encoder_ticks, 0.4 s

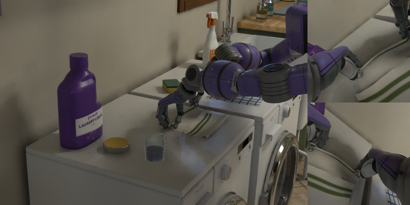R joints 18 57 5 131 24 -95 69, 407 -390 890, 1 -2 -100, 72 -69 2, 0, tips 15 44 124, 22 53 126, 4 51 126, -12 47 122. L joints 101 -20 -93 48 -120 49 -149, 531 -279 865, 0 0 -100, -70 72 0, 12, tips 15 -33 124, 21 -60 125, 4 -59 125, -13 -57 122. Torso joints 421. Camera 1045 1272 1545, -26 -90 -35, -96 27 1
2254,2691,2102,3537,2318,964,2829,0,15,44,124,22,53,126,4,51,126,-12,47,122,3202,1824,988,2591,681,2600,349,12,15,-33,124,21,-60,125,4,-59,125,-13,-57,122,421

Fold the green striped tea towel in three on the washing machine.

2256,2692,2101,3536,2318,964,2828,0,21,83,100,18,25,112,5,38,118,-12,47,122,3199,1830,983,2600,680,2607,354,2,15,-37,125,21,-56,126,4,-53,126,-13,-47,121,421
